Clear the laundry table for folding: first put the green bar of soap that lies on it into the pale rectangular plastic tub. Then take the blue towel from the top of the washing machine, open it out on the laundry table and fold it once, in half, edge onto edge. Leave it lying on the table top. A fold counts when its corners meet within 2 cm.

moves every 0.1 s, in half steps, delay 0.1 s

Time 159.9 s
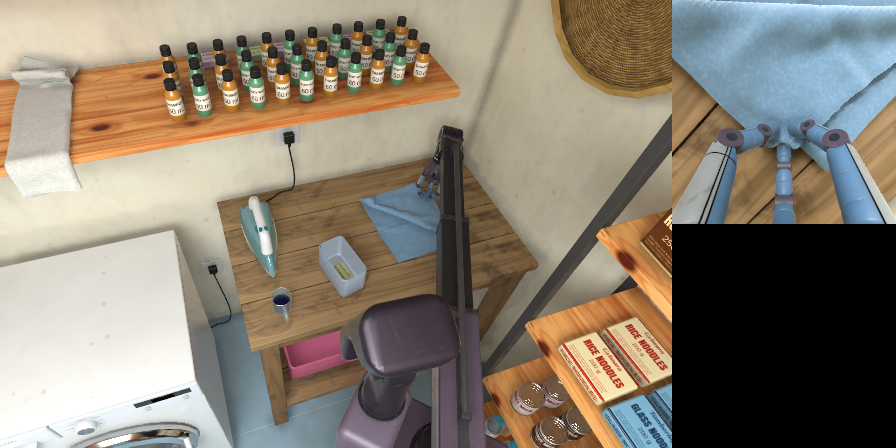C551 R602808536483596479445509583015t500486647i512507647m484509648e609748524

hold
Rm506497497
hold
hold
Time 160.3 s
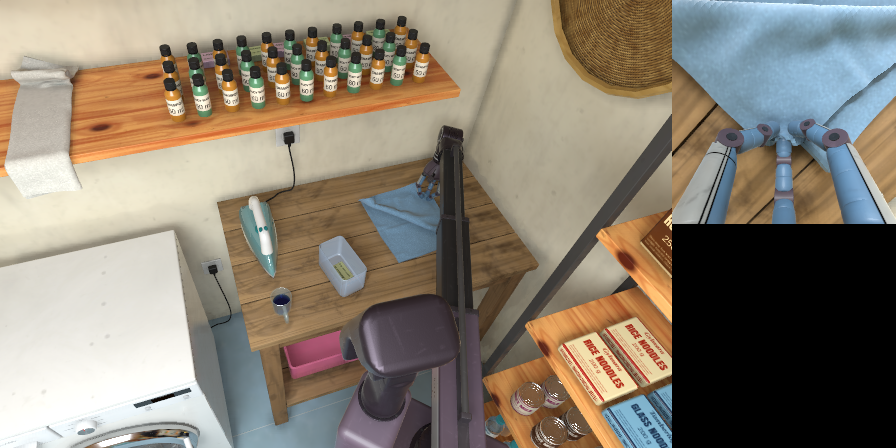C551 R602808536483596479445509583009t500486647i513506647m491505647e609748524

hold
Rt500505500i495498500m501500500
hold
Rt500506500i494498500m501500500
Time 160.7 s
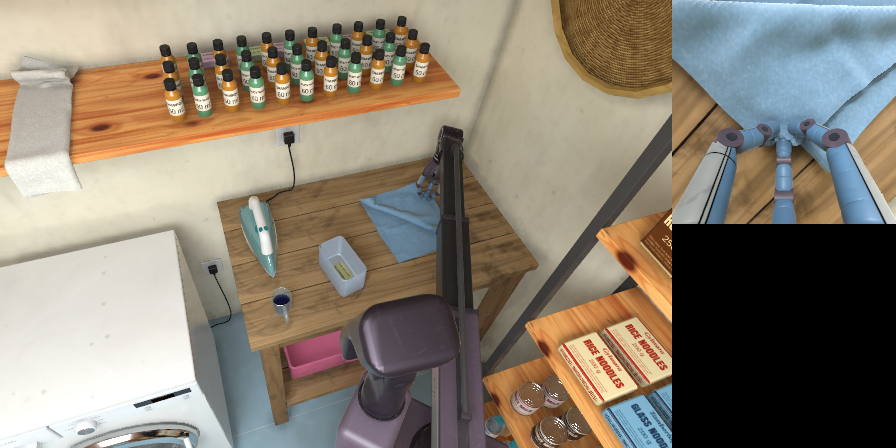C551 R602808536483596479445509583009t500486647i512506647m491505647e609748524

Rt500507499i493496499
Rt500508499i493496499
Rt500503498i492495498
Rt500510495i488492493m512492494
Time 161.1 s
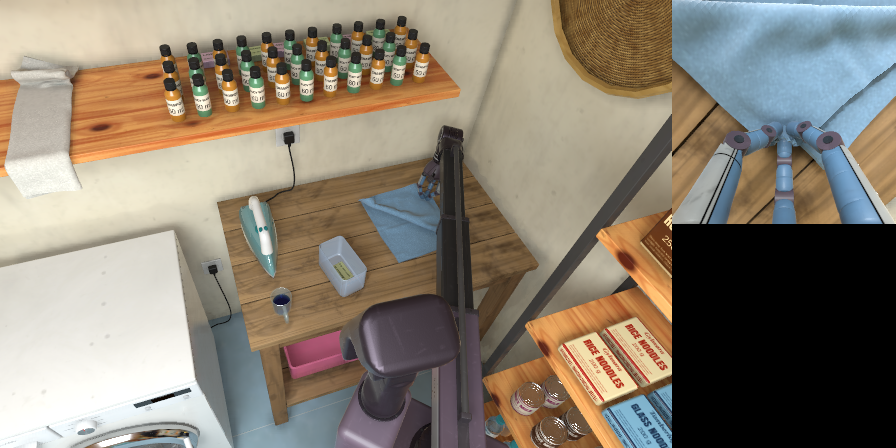C551 R602807536483596478445509583006t500491649i509506649m489507648e609748524

Rt500523485i472484478m529483479
Rt500534476i462478461m540477463
Rt500536472i460477455m542476457
R500494500i460477457
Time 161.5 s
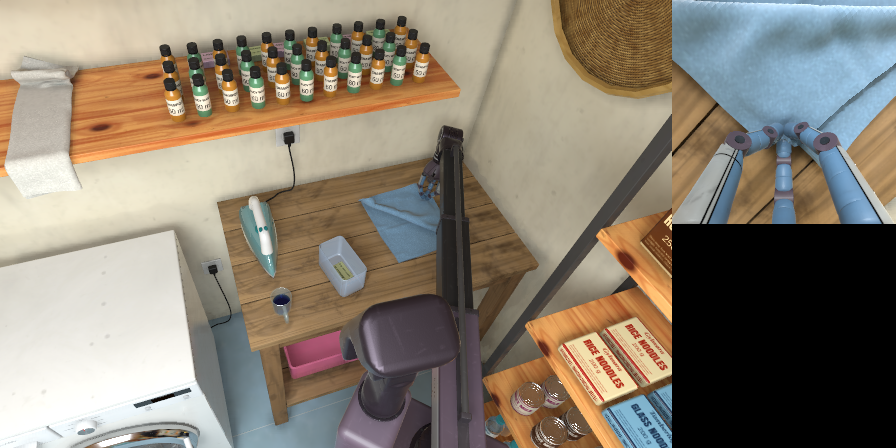C551 R602808536483596479445509583002t500492647i507504648m490506648e609748524

R500482500t500535473m541476458e502482499
R500466500e502466499
R500454500e502454499
R502454499e502456499
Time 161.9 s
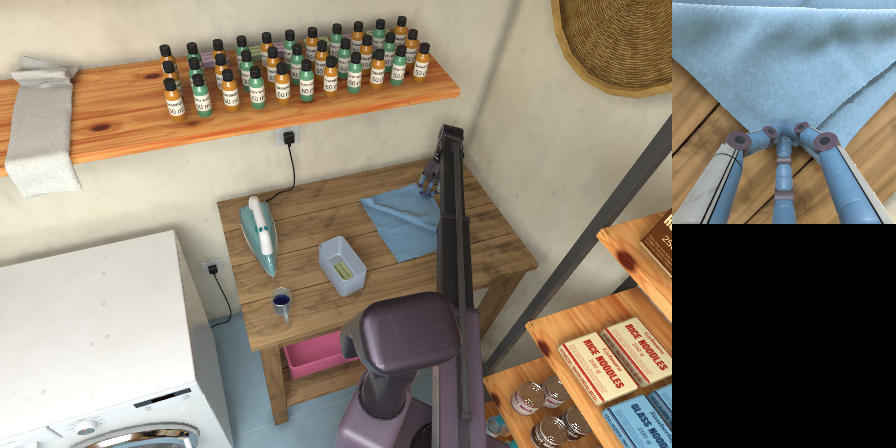C551 R602806536483596478445509583002t500492647i507504648m490506647e609747524

hold
hold
hold
hold
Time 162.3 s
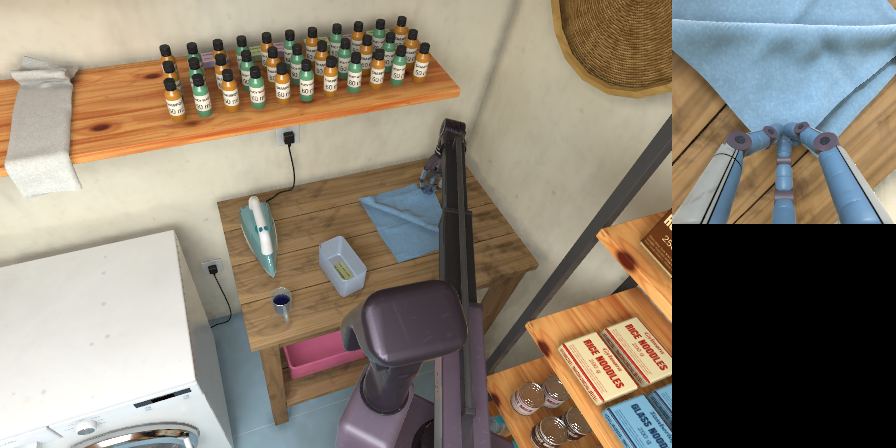C551 R602800536483596479445509583002t500492647i507504648m490506647e609741524

hold
R497502495510500501500
R495506489520502502500
R491508477532502502500
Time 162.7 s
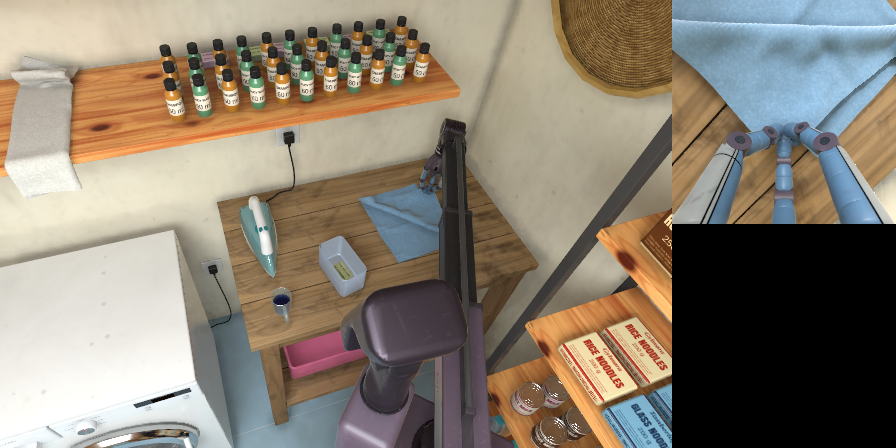C551 R602800536483596479445508583002t500492647i507504648m490506647e609741524

R487506468540502501500
R484504458547500500500
R481498450550500497500
R475494440551500495500
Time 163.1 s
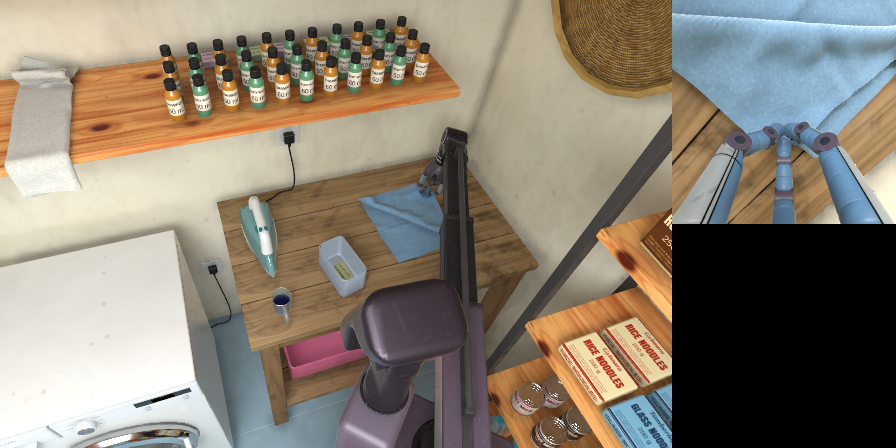C551 R600801532482598497446493584002t500492647i507504648m490506648e607741509

R470490432550502493500
R465484420549502489500
R462480411546502483500
R459478403542500481500
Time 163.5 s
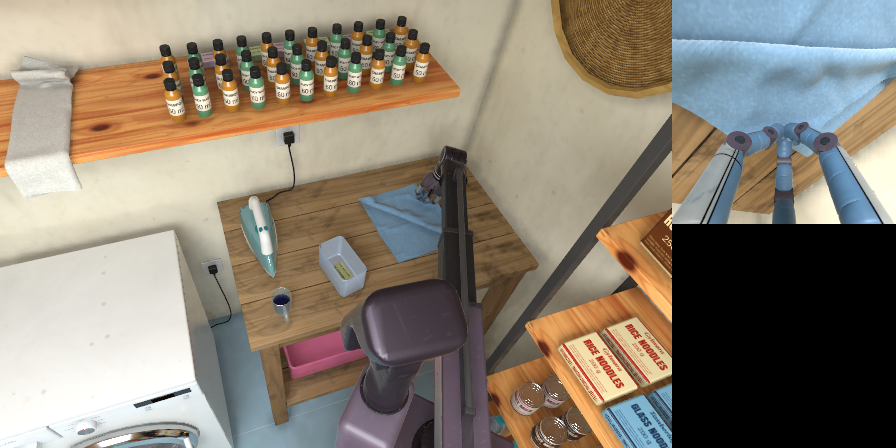C551 R596800522486596525445471579002t500492647i507504648m490506648e600741478

R456478398536500478500
R453478397529500478500
R451482397523500476500
R452484395517500478500
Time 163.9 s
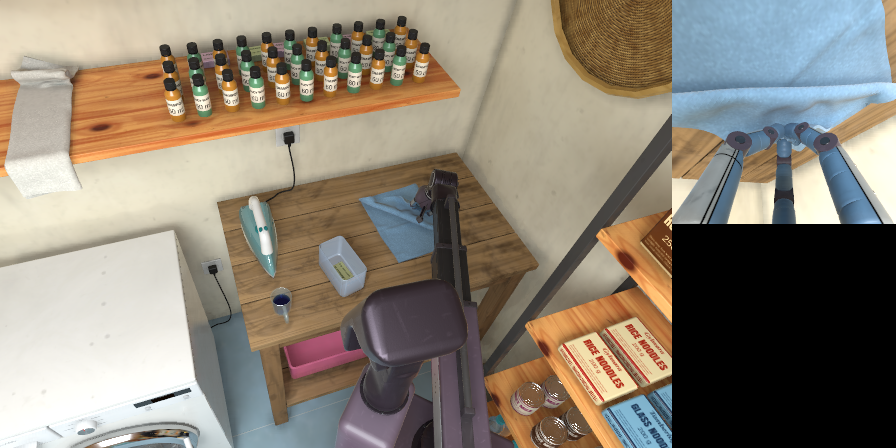C551 R590797509495591541442464573002t500493647i507504648m490506648e591741459

R451490397511500477500
R453494397504500479500
R453498397497500480500
R454506399490500483500
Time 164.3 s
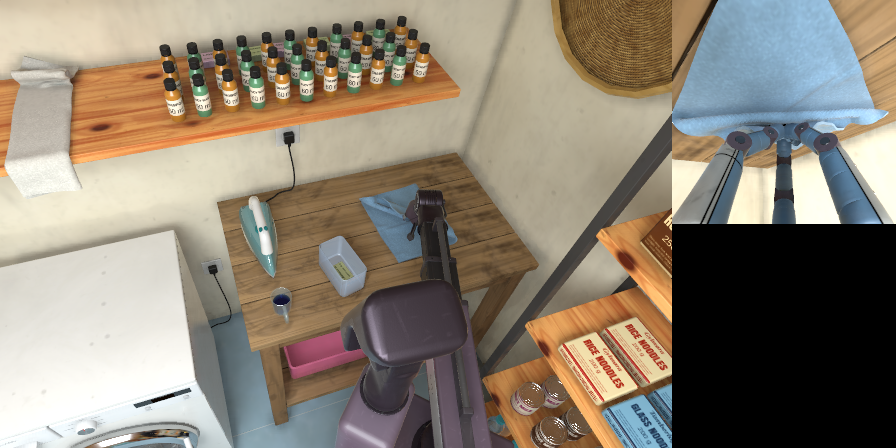C551 R583795494505588548438466570002t500493647i506504648m490506648e579741439

R454512399482500485500
R455520403473498491500
R459526410466498495500
R468526428465496500500
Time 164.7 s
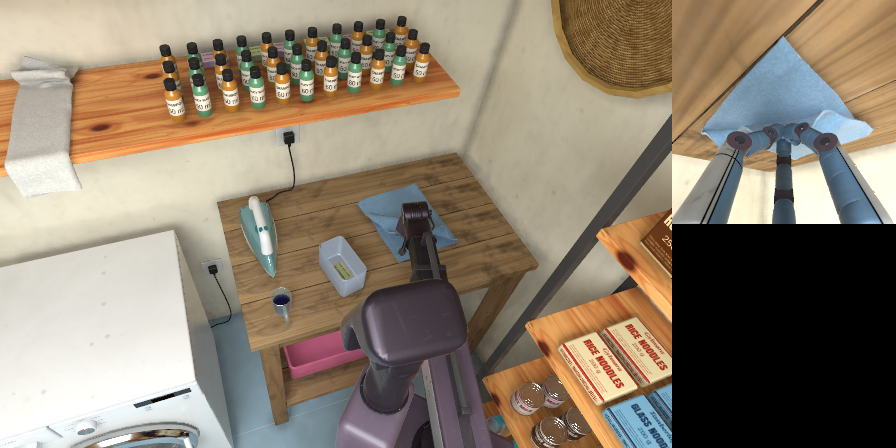C551 R577796478513590541435476572002t500493647i506504648m490506648e570741428

R478522448468496505500
R487514471478498506500
R492508486486498504500
hold
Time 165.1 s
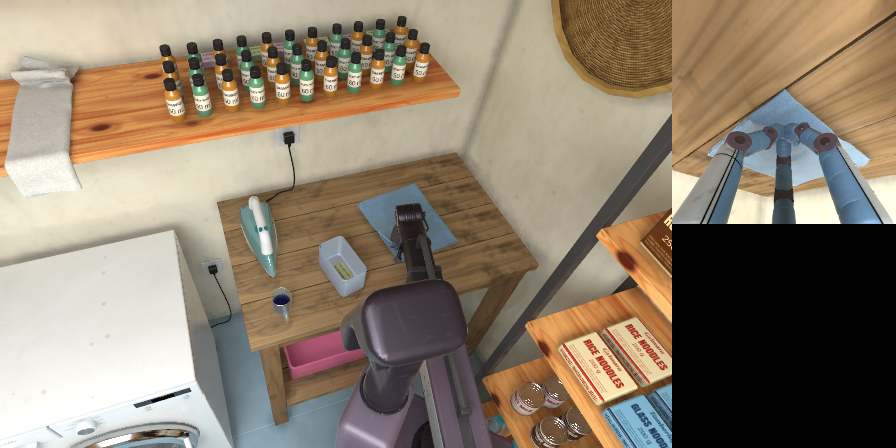C551 R573800469511596527434487574002t500492647i506504648m490506648e567741427

hold
R500500500498500501500
hold
hold
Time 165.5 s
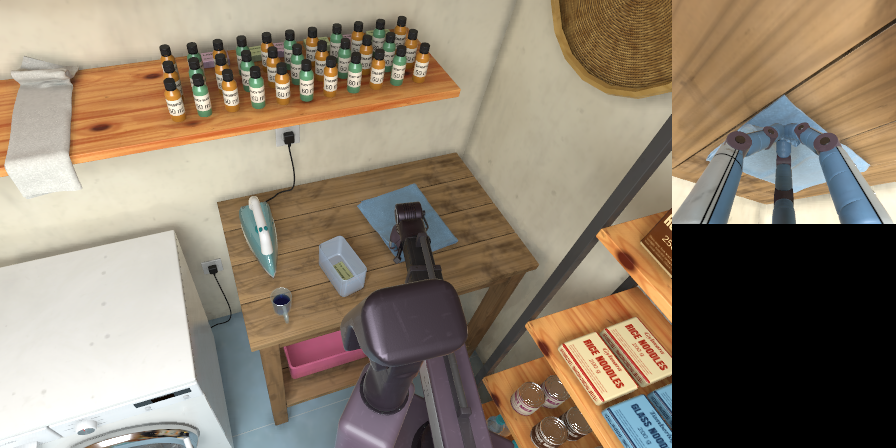C551 R572800468510597524434489574002t500492647i506504648m490505648e567741428

hold
hold
hold
hold
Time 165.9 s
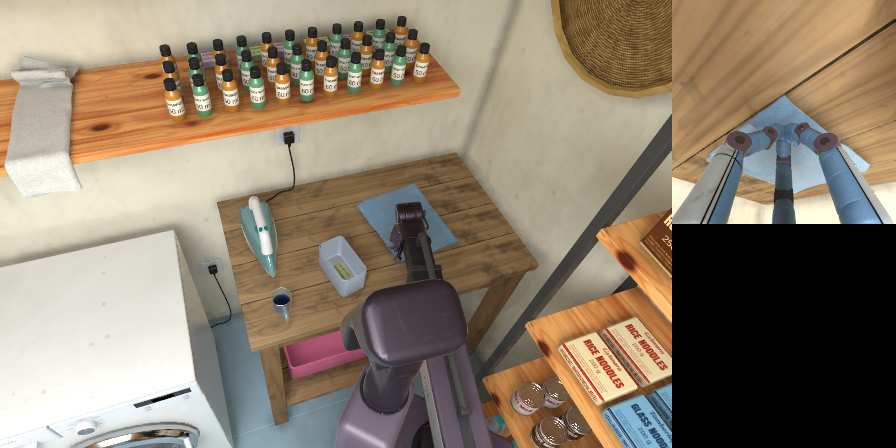C551 R572800468510597524434489574002t500492647i506504648m490506648e568741428

hold
hold
hold
hold
